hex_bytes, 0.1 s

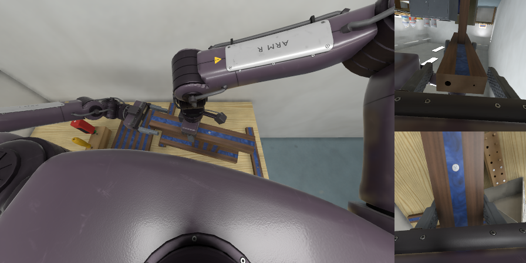R -12 465 223, 1 100 0, -26 0 -97, 64. L -144 449 257, 97 4 -25, 25 0 97, 92. Base. Camera 791, 0 90 43, 100 0 0

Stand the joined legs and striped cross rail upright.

80080080080080080082A800800800800800800878800800800
